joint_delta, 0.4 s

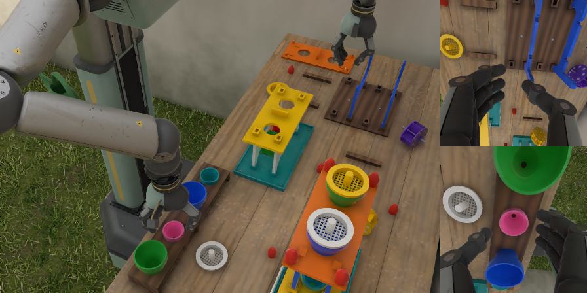R joints 86 80 -124 124 -57 -21 -66, 311 -388 79, 0 -1 -100, -97 -25 0, 65, tips 0 -42 144, 23 41 146, 0 41 146, -23 41 146. L joints 106 39 -124 97 -65 9 -33, 544 253 202, 0 1 -100, 100 0 0, 24, tips 0 22 145, 23 -20 146, 0 -20 146, -23 -20 146. Torso joints 768. Base. Camera 673 -854 943, -31 62 -72, 90 44 -1

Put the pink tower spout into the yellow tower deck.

R462475490468552489481501t500500500i500500500r500500500 L500500500500500500500500t500500500i500500500m500499500r500499499 B500500500
